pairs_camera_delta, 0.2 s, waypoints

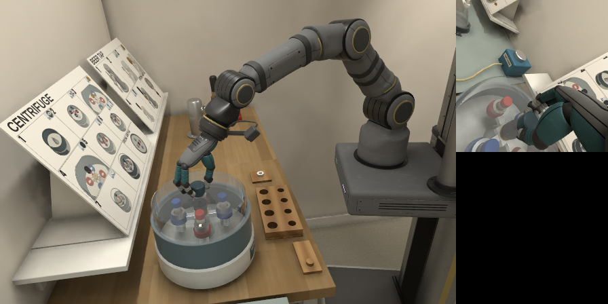R -63 75 678, 5 87 49, -87 27 -40, 23, tips 12 20 104, 20 54 105, 6 57 105. Base. Camera 563, -9 -88 -47

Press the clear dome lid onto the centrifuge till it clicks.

position x=+3 y=+9 z=+6 rotation rx=+0.5 ry=+0.3 rz=-0.9 grip=-15 thumb thumb_x=+4 thumb_y=+33 thumb_z=-14 index index_x=-2 index_y=-15 index_z=-6 middle middle_x=-1 middle_y=-17 middle_z=-7 | base forward=+0 left=+0 turn_left=+0.0
